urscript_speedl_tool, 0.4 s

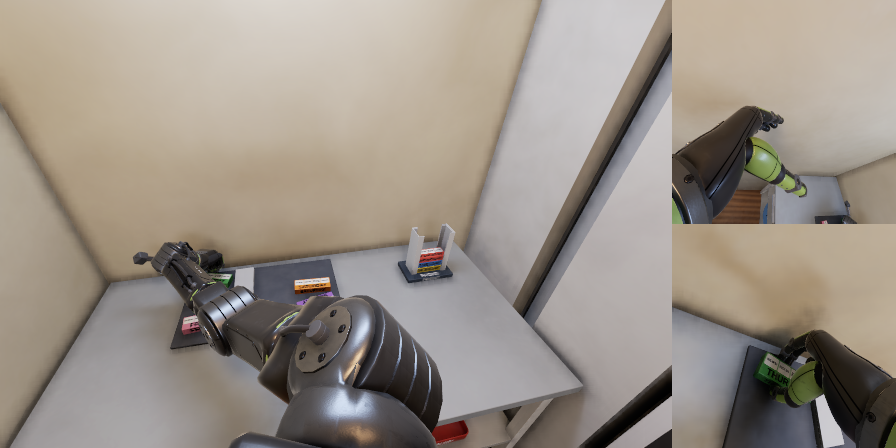R -385 622 644, 1 99 12, 9 -12 99, 38, tips 15 18 125, 24 71 126, 6 71 126, -10 40 66, -22 39 60. L -412 -97 -56, -29 59 75, 90 -10 43, 96, tips 15 12 123, 21 -106 124, 4 -106 125, -13 -107 122, -28 -104 102. Base. Head -79 33. Camera 1448, 0 55 83, 100 0 0

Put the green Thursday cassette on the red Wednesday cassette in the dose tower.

speedl(in_tool([0.000, 0.001, -0.006, 0.00, 0.00, 0.00]), a=5) # right
rq_move(204) # right
set_thumb([0.008, 0.092, -0.033]) # right
set_index([-0.004, -0.040, -0.014]) # right
set_middle([-0.002, -0.034, -0.016]) # right
set_ring([0.000, 0.000, -0.008]) # right
set_little([0.002, 0.001, -0.006]) # right
speedl(in_tool([0.000, 0.000, 0.000, 0.00, 0.00, 0.00]), a=5) # left
rq_move(0) # left
set_thumb([0.000, 0.000, 0.000]) # left
set_index([0.000, 0.000, 0.000]) # left
set_middle([0.000, 0.000, 0.000]) # left
set_ring([0.000, 0.000, 0.000]) # left
set_little([0.000, 0.000, 0.000]) # left
set_base([0.000, 0.000, 0.000])
set_head([0.00, 0.00])
